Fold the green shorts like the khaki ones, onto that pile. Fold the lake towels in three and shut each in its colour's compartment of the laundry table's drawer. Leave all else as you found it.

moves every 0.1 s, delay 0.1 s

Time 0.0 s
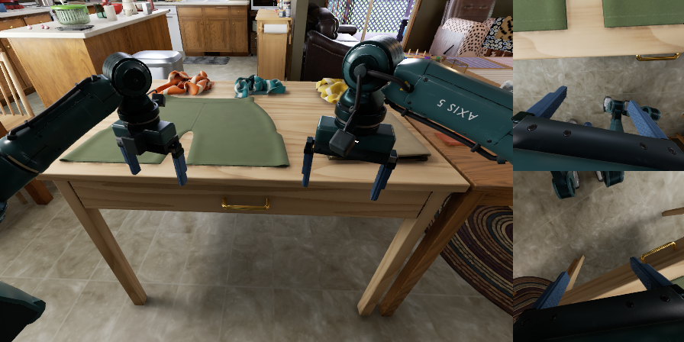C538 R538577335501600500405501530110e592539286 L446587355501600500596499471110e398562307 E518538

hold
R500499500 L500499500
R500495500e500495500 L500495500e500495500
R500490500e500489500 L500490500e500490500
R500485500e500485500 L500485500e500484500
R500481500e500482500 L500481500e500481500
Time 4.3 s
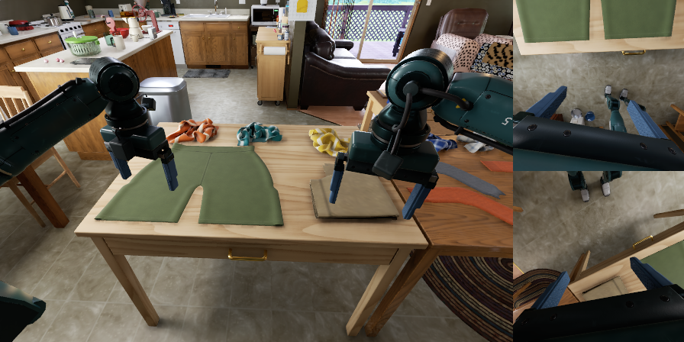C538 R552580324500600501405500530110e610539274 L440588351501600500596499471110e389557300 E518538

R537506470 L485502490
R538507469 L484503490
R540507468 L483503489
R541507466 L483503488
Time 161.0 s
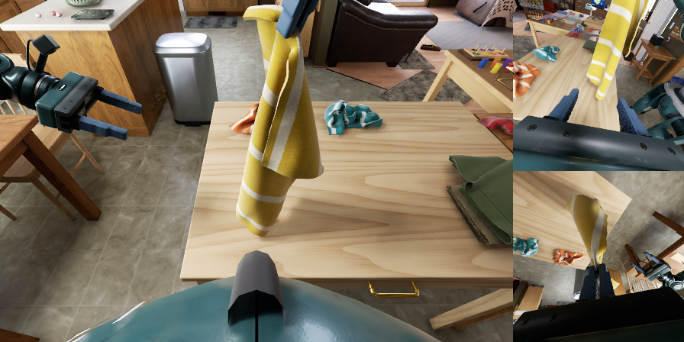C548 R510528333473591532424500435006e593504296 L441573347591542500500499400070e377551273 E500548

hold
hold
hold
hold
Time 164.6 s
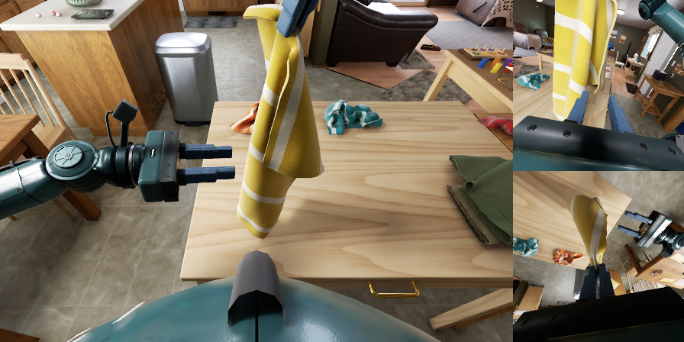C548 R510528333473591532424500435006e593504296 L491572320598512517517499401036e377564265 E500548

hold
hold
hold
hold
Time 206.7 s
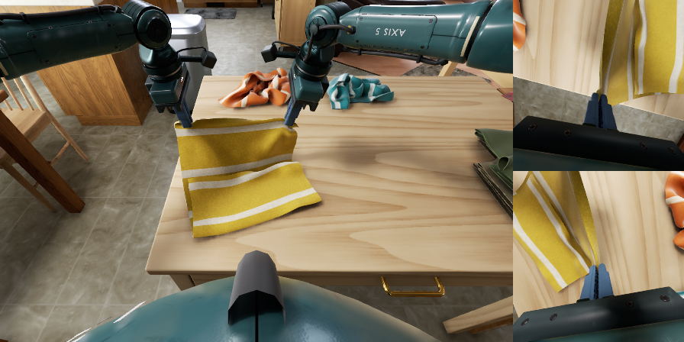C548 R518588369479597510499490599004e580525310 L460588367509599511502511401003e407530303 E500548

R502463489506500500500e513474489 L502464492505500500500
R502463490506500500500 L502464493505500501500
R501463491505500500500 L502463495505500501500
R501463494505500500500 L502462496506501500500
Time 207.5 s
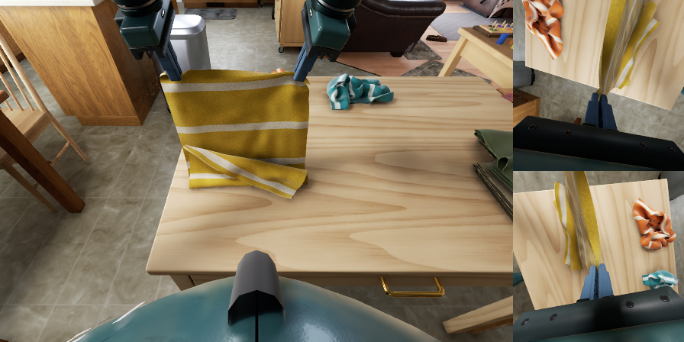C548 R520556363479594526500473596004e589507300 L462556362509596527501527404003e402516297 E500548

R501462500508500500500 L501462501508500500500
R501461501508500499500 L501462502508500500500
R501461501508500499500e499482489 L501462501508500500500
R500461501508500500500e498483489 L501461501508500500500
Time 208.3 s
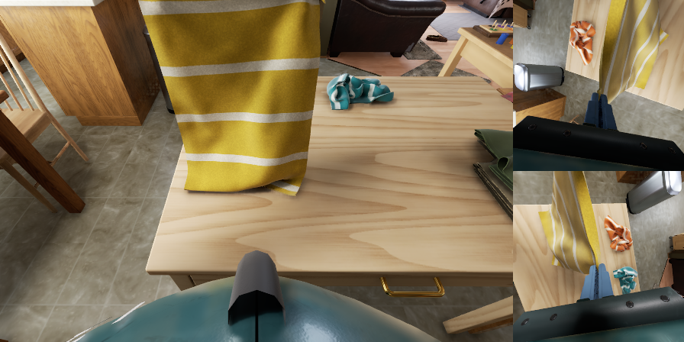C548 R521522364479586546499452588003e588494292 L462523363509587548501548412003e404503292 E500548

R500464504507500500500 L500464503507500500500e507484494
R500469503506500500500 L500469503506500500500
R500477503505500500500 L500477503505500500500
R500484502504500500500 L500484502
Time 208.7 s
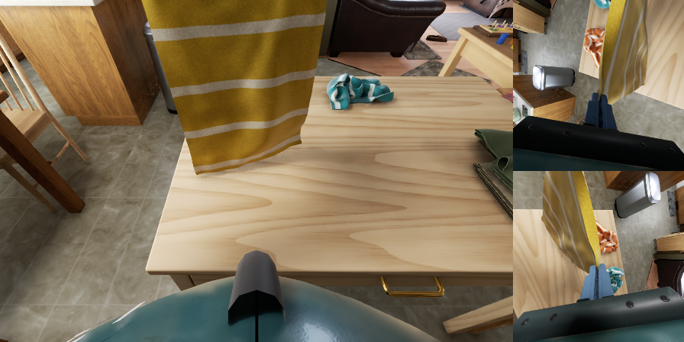C548 R521507365479581555499444583003e586489290 L463508364508582556501556417003e407497290 E500548

R500491501 L500492501502500500500
hold
hold
hold
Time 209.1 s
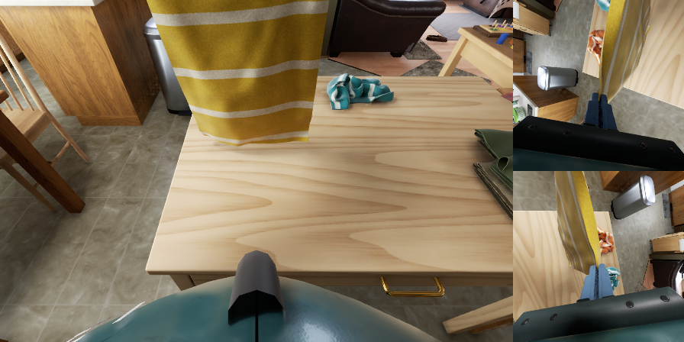C548 R521504366479580557500442582003e585488289 L463505365508581558501558418003e408496290 E500548

hold
hold
hold
hold
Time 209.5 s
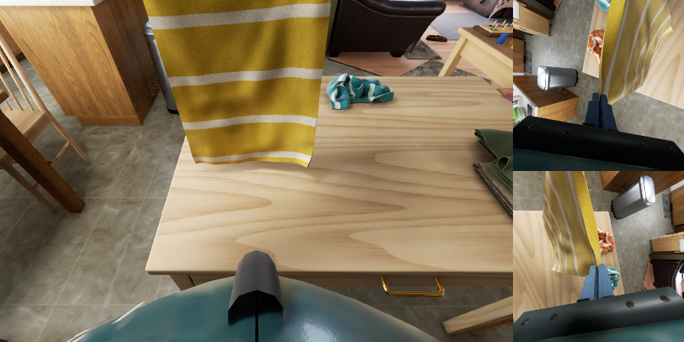C548 R521504366479580557500442582003e585488289 L462505365508581558501558418003e408496290 E500548

hold
hold
hold
hold
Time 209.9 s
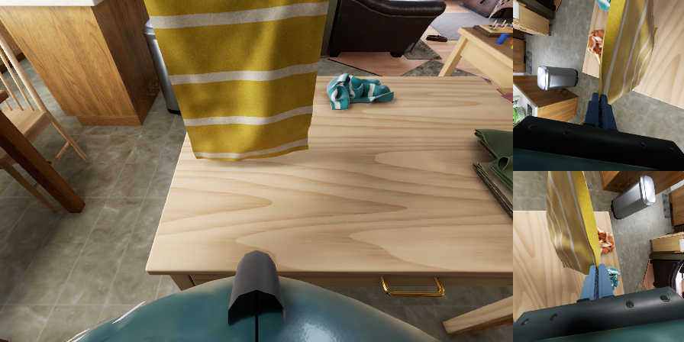C548 R521504366479580557500442582003e585488289 L462505365508581558501558418003e408496290 E500548

hold
hold
hold
hold
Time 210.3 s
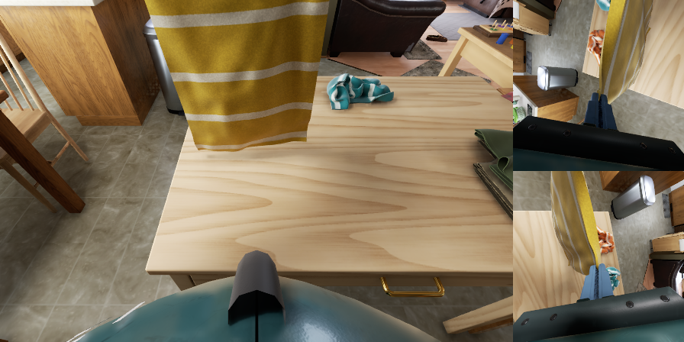C548 R521505366479580557500442582003e585488289 L462505365508581558501558418003e408496290 E500548

hold
hold
hold
hold
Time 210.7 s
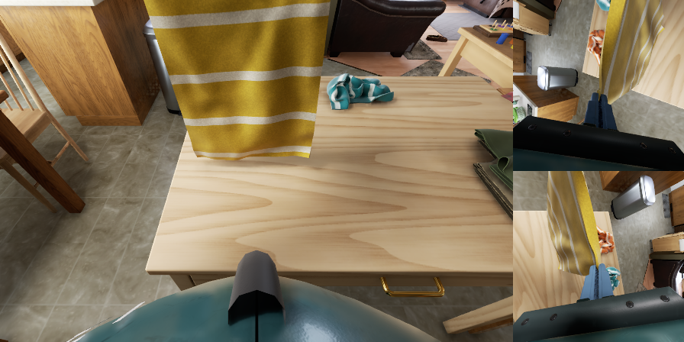C548 R521505366479580557500442582003e585488289 L462505365508581558501558418003e408496290 E500548

hold
hold
hold
hold
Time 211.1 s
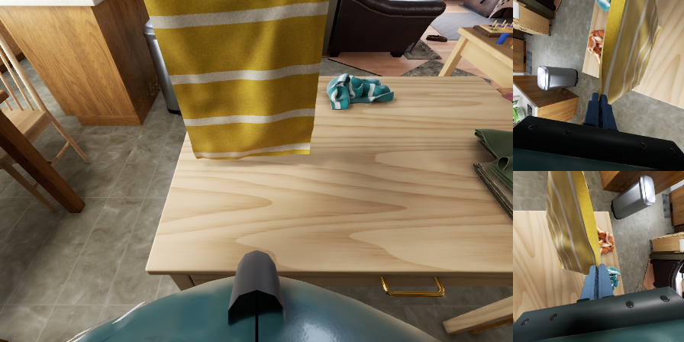C548 R521505366479580557500442582003e585488289 L462505365508581558501558418003e408496290 E500548

hold
hold
hold
hold
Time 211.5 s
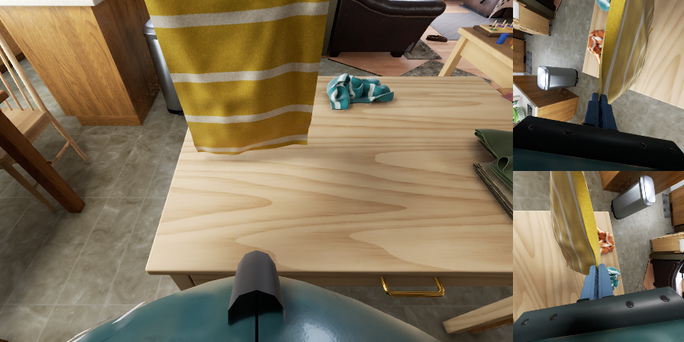C548 R521505366479580557500442582003e585488289 L462505365508581558501558418003e408496290 E500548

hold
hold
hold
hold
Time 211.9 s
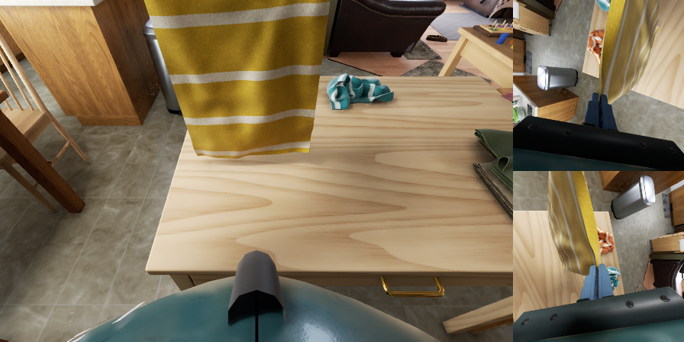C548 R521505366479580557500442582003e585488289 L462505365508581558501558418003e408496290 E500548

hold
hold
hold
hold
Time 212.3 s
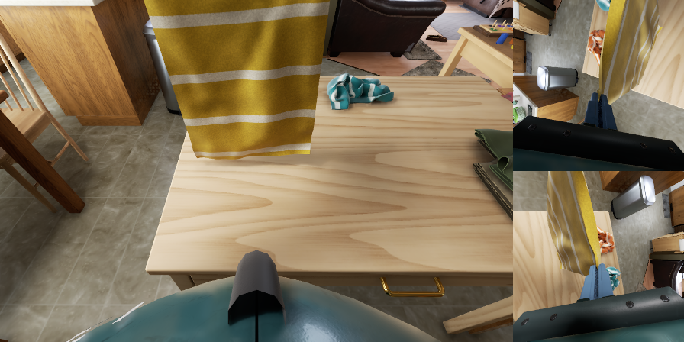C548 R521505366479580557500442582003e585488289 L462505365508581558501558418003e408496290 E500548

hold
hold
hold
hold
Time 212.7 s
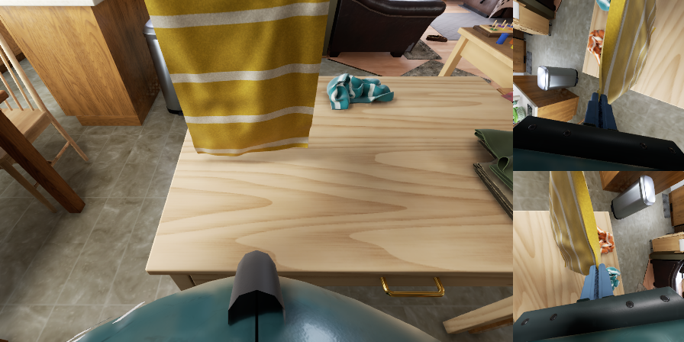C548 R521505366479580557500442582003e585488289 L462505365508581558501558418003e408496290 E500548

hold
hold
hold
hold
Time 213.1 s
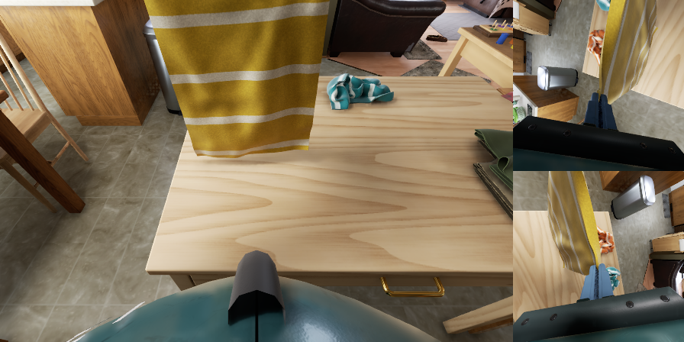C548 R521505366479580557500442582003e585488289 L462505365508581558501558418003e408496290 E500548

hold
hold
hold
hold
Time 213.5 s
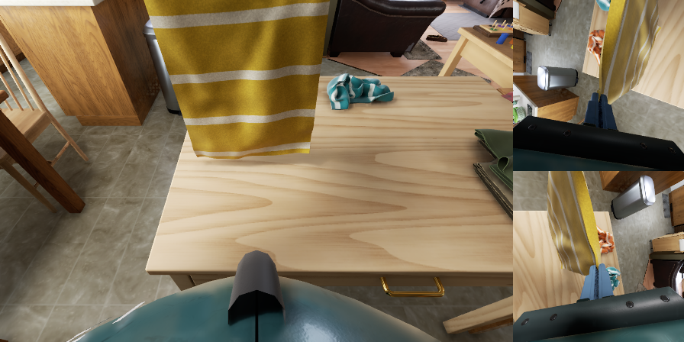C548 R521505366479580557500442582003e585488289 L462505365508581558501558418003e408496290 E500548

hold
hold
hold
hold
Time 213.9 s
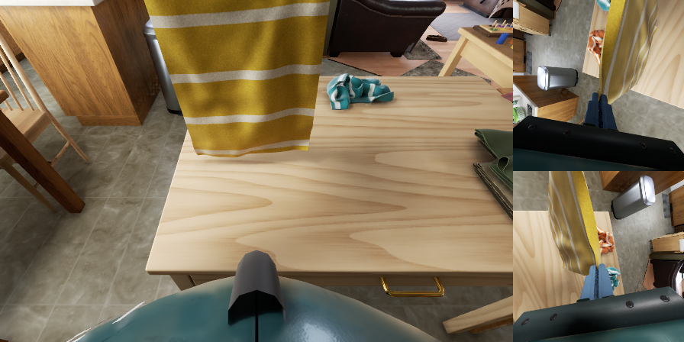C548 R521505366479580557500442582003e585488289 L462505365508581558501558418003e408496290 E500548

hold
hold
hold
hold
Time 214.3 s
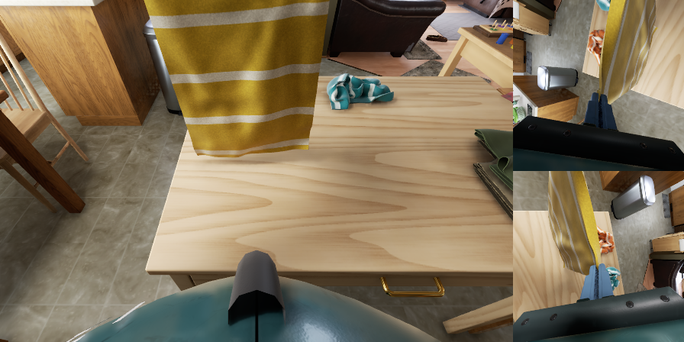C548 R521505366479580557500442582003e585488289 L462505365508581558501558418003e408496290 E500548

hold
hold
hold
hold
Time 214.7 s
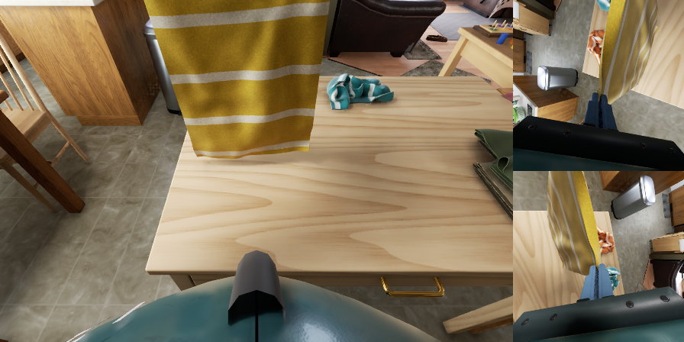C548 R521505366479580557500442582003e585488289 L462505365508581558501558418003e408496290 E500548

hold
R500498506 L500497507
R500497513 L499495515
R500497518 L500496520
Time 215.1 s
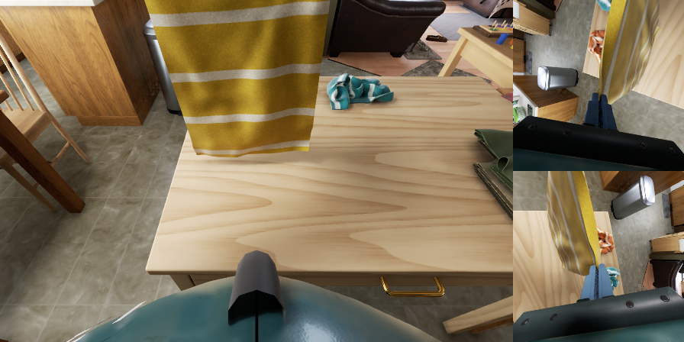C548 R521504368479580556500442582003e583489290 L462504368508581557501558418003e410496291 E500548

R499499519 L500499521
R499507514 L500507515
R499515506 L500516507
R501520496499500500500 L500520497499500500500e490506499
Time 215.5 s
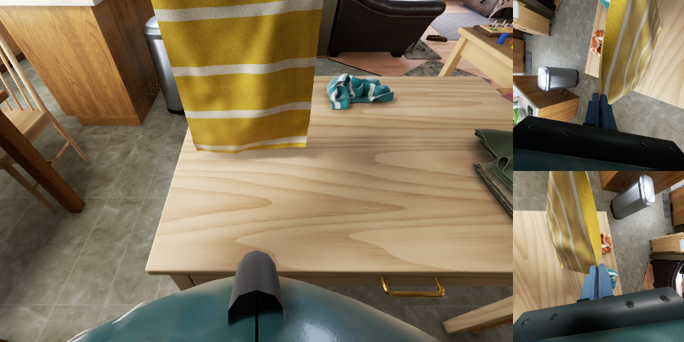C548 R520507374479580556499442582003e581490293 L462507374508581558501558418003e412497294 E500548

R501520488497500501500 L500520488497500500500e488504497
R501518478496500501500 L500518478496500500500e485504495
R501517471495500500500 L500517471495500500500e483504492
R501516468494500499500 L500517469494500500500
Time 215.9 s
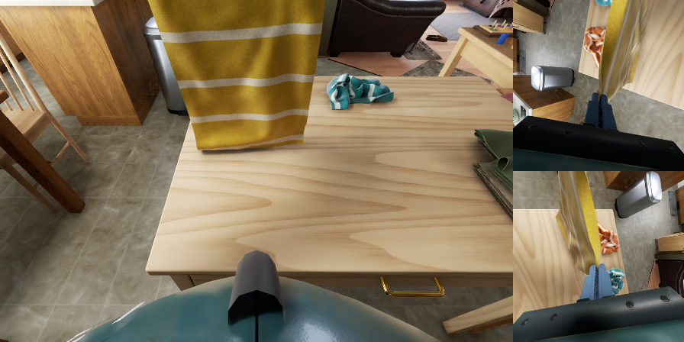C548 R520514367479582553500446584003e586492292 L462515368508584554501554416003e408499292 E500548

R501517470494500500500 L499517470494500500500
R500519473495500500500 L500519473494500500500
R500520475495500500500e511501493 L500520475495500500500
R500520477495500500500e509501494 L500521476495500500500
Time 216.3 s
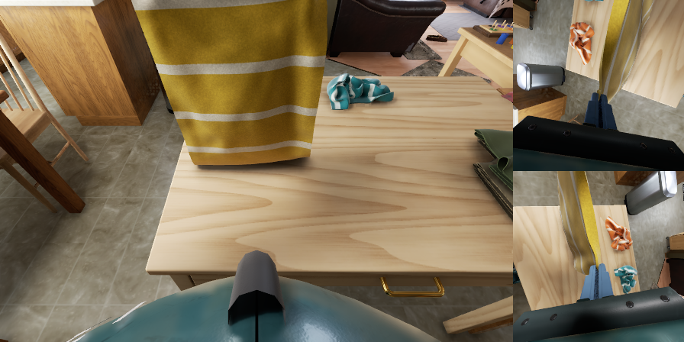C548 R521522355479586547500452588003e593493289 L463522355508588547501547412003e401501289 E500548

R500520477494500500500e509503496 L499521476495501500500
R500521478494500500500e509504498 L500521477494501500500
R500522478495500500500e508504498 L500521478494500500500
R500522478495500500500e508505497 L500522478494500500500
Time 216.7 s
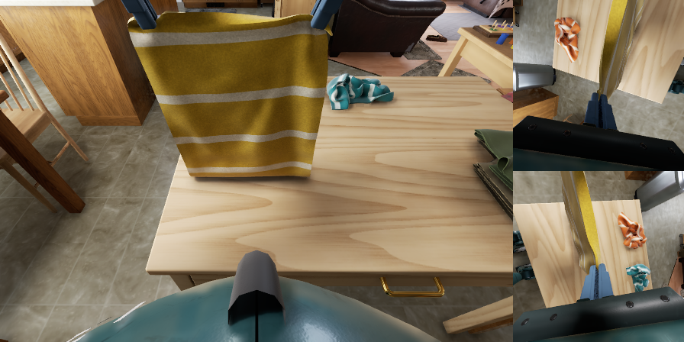C548 R521531345479589540500459591003e597494287 L463531345509591541501541409003e396504287 E500548

R500522478494499500500e507505498 L500523478495500500500
R500522478494500500500 L500523478495500500500
R500523478495500500500 L500522478495500500500
R500523478495500500500 L500522478494500500500
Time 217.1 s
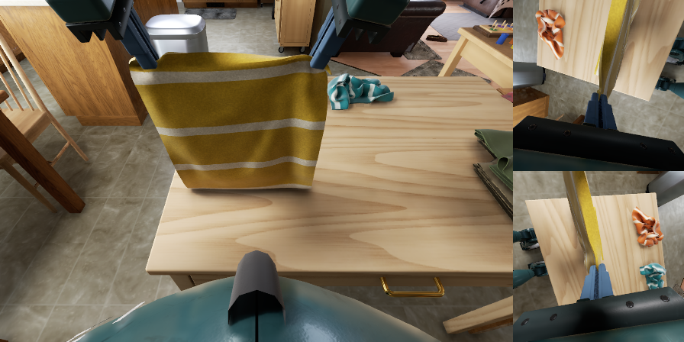C548 R521541335479592534500465594003e600496285 L463541335509593535501535406003e393507285 E500548

R500522478495500500500 L500522478494500500500e494505496
R500522478494500500500 L500522479495500500500e494504496
R500522477494500500500 L500521478495500500500
R500522478495500500500 L500522478495500500500
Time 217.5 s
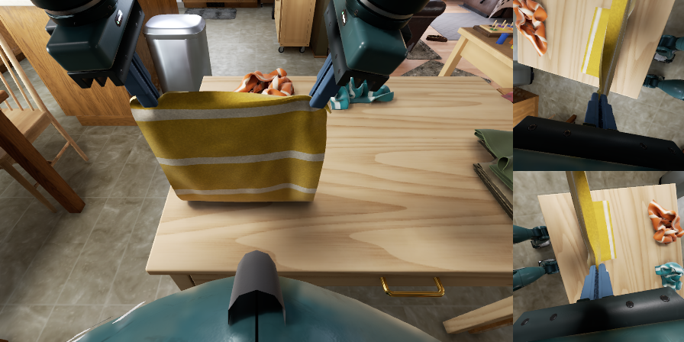C548 R521550326479594527500472596003e603498285 L463551326509596528501528404003e389510284 E500548

R500522478495500500500 L499523478495500500500
R500522479495500500500 L499522478494500500500
R500522479495500500500 L500522478494500500500
R500522478494499500500e501504501 L500522478495500500500
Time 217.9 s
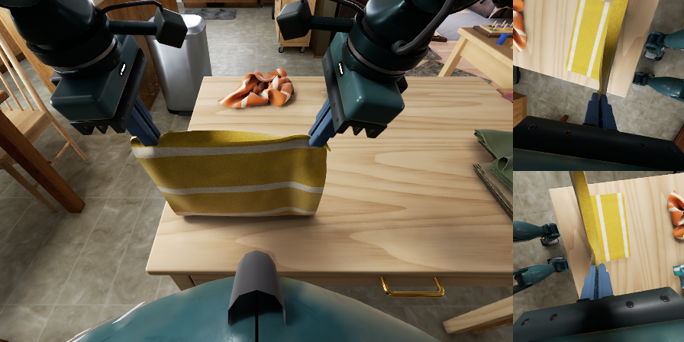C548 R521560317479596521500479598003e605501285 L463560317509597521501521402003e387514283 E500548

R500522478494499500500 L500522478495500500500
R500523478495500500500 L500522478495500500500e497504498
R500523479495500500500 L500522479495500500500
R500520481495500500500 L500520481495500500500
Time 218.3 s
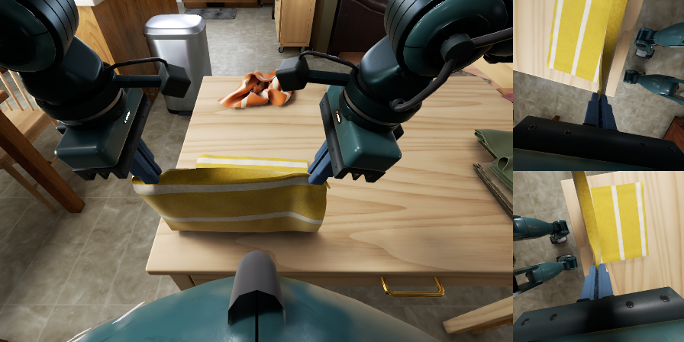C548 R521570307479597514499486599003e605503286 L463570307509599514501514401003e385517282 E500548

R500517484496500500500 L500518484496500500500
R500513488497500500500 L500513488497500500500
R500509491497500500500 L500509491497500500500
R500505495 L500505495
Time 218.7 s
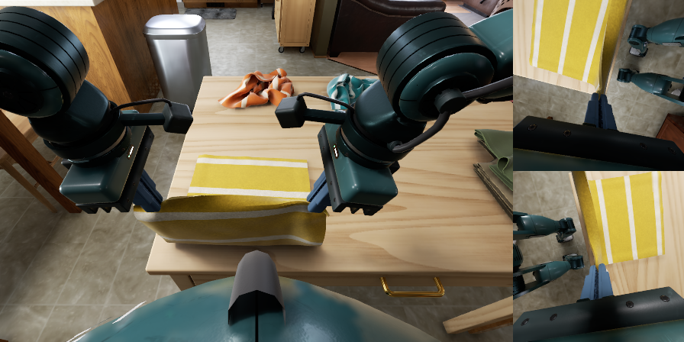C548 R521576301479597509500491600003e605505288 L463577301509599509501509400003e384520282 E500548

hold
hold
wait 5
R500502496498500500500 L499502499498500500500
R499506492497500500500 L498505497497500500500
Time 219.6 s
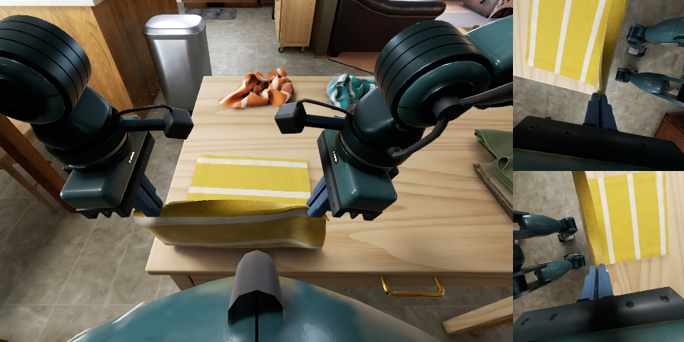C548 R521577300479597508500492600003e605505288 L463578300509599508501508400003e384520282 E500548

R498510489496500500500 L498508496496500500500
R498512489494500499500 L497510496495501500500
R499514494494500499500 L498513499494501501500
R499515500494500500500e496506507 L499515503493500501500
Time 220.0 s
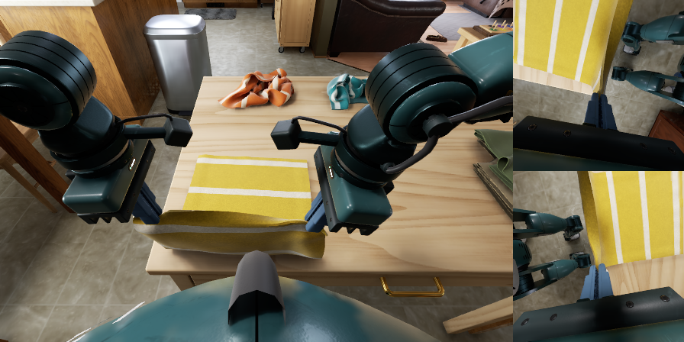C548 R520582296480598500500500600003e604508291 L462582299509600500501500400003e384523283 E500548

R499516507494500500500 L499516509494500500500
R499516512495500500500 L499516515496500500500
R500516513496500500500 L499516517496500500500
R501515514496500500500 L500515516496500500500
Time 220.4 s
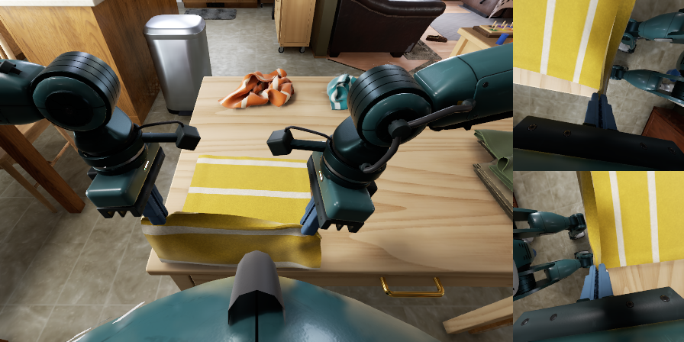C548 R520589299480598494499506600003e602511294 L462589303509599494501493400003e385526285 E500548

R501515514496500500500 L500514515496500500500
R501515514495500500500 L500515515496500500500
R501515514496500500500 L501515515496500500500
R502514515496500500500 L501515515496500500500
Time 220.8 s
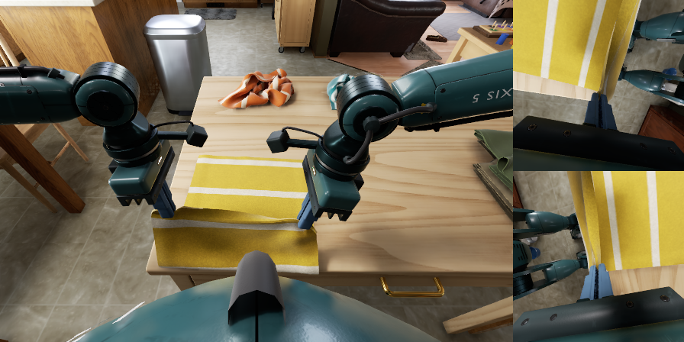C548 R520595305480597487499513599003e601516297 L462595310509599487501487401003e387529288 E500548

R502514516496500500500 L501514515496500500500e509504509
R501514516496501500500 L501514515496500500500
R501515515496501500500 L501514515496500500500
R501515515496500500500 L501515514496500500500
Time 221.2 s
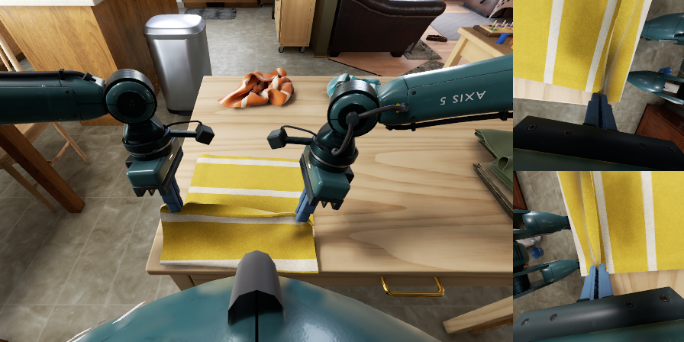C548 R520601312480596482500518598003e599521300 L462601316509598481501481402003e391532292 E500548

R501515515496500500500 L501515514496500500500
R502515515495500500500 L501515514496500501500
R502515514495500500500 L501515514496500501500
R502515514495500500500 L502515514495500500500
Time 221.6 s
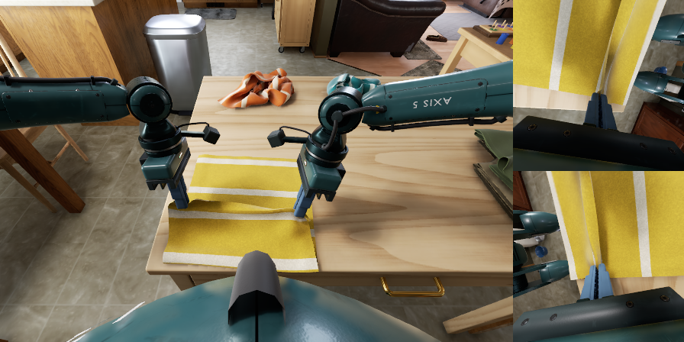C548 R521608319480595475500525597003e597527303 L463608322509596475501475403003e396536296 E500548

R501515514495500500500 L501514515495499500500
R501515514496500500500e489511507 L501514515496500500500
R501513513496500500500e491508505 L501513513496500500500
R501511511496500500500 L501512511496500500500
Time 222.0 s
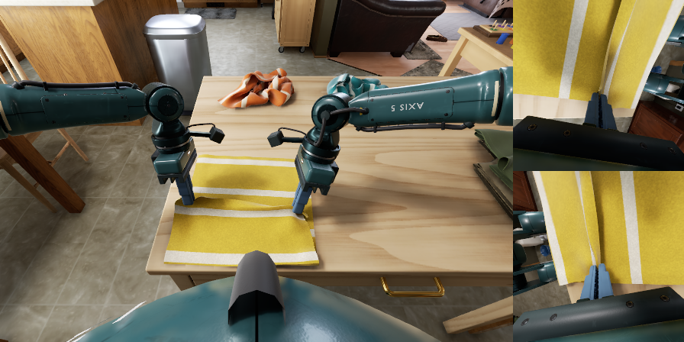C548 R522614325480593469500531595003e593533305 L463614329509594468501468405003e401540300 E500548

R501509508 L500509508e510503506
R501506505498500499500 L500506506499500500500
R501503503 L500503503
L500502501499500500500
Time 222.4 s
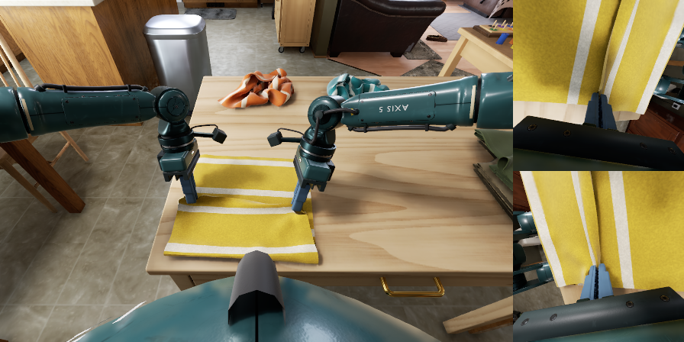C548 R522618328480592466500535594003e589536307 L463617332509593465501465406003e405542303 E500548

L500500500
hold
R500500500501500500514 L500500500501500500515
R500499502502500500509 L500499502502500500509
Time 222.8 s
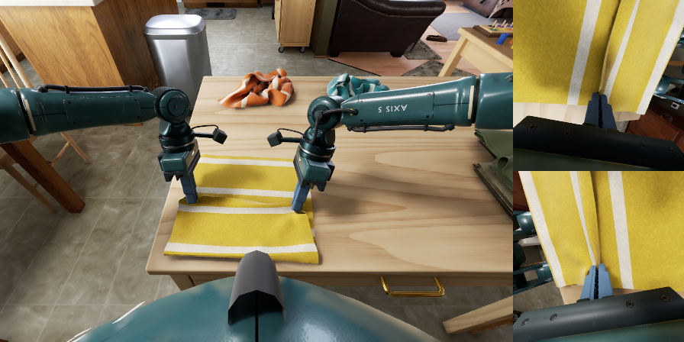C548 R522618328480592466500535594003e589536307 L463617332509593465501465406003e405543303 E500548

R500498503502500500515 L500499503502500500516
R499498504503500501500 L500499503503500500500
R499498504503500501510 L500499503503500500516
R500498504503500500500 L500498504503500500500
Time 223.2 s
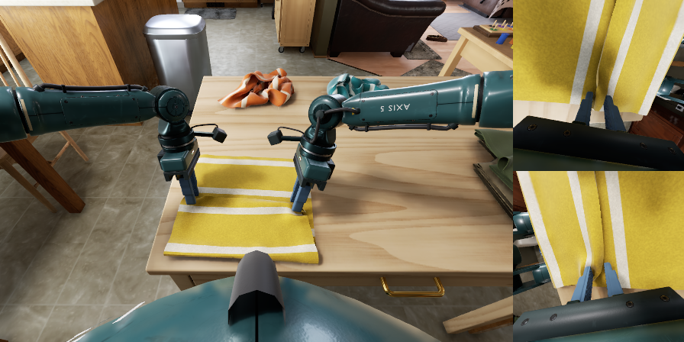C548 R522617329479593470500531595027e590535307 L463617333509595469501469405026e405542303 E500548

R500498504503500500500 L500498504503499500500
R500499503
L500500500501500500500
hold
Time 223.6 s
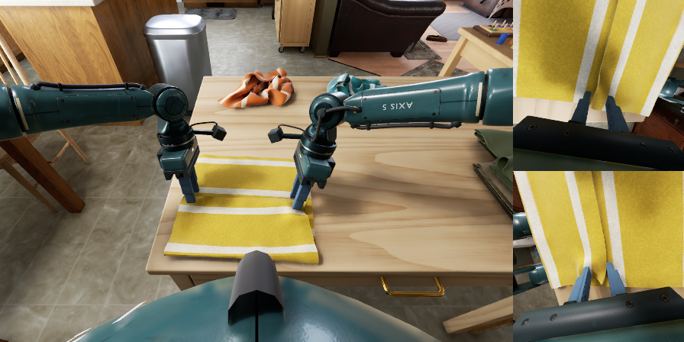C548 R522616331479594473500528596029e590534307 L463616334509596472502472404028e404541302 E500548

hold
hold
R499497503502500500508 L500497503501500500508
R499493506504500500500 L500493507503500500500
R500489511506500500500 L500489512505500500500
